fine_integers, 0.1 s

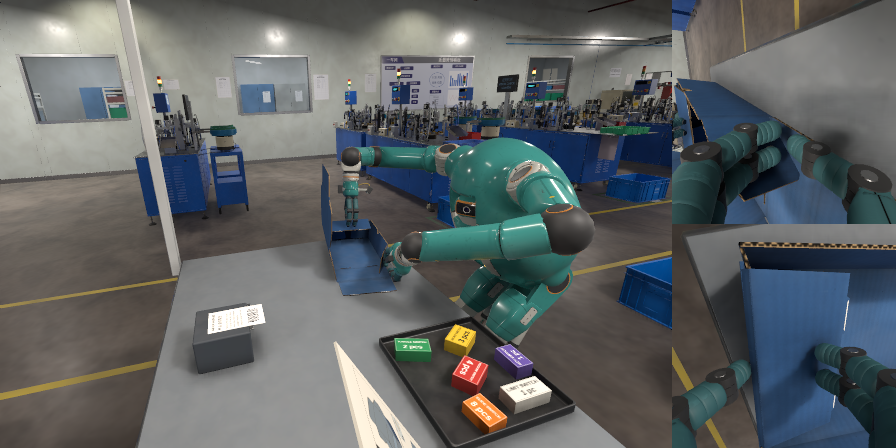R 509 -150 885, 8 19 -98, 0 98 19, 50, tips 0 -35 145, 12 32 147, -12 33 147. L 445 141 830, 0 -80 -60, 1 60 -80, 4, tips 0 11 146, 12 -10 147, -12 -9 147. Base. Camera 752 1057 1304, -15 -93 -33, -99 17 -3
50890,-14960,88513,147,30454,2875,5043,0,-3486,14550,1151,3234,14687,-1152,3300,14676,44485,14148,83032,126,28080,-14070,373,0,1103,14568,1151,-1013,14676,-1151,-949,14682,0,0,0

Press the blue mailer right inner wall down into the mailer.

50884,-14956,88308,123,30442,2797,4856,0,-3386,14550,1152,3018,14733,-1152,3280,14684,45738,13404,83131,95,28081,-14057,379,0,1069,14511,1151,-945,14673,-1152,-949,14644,0,14,-2
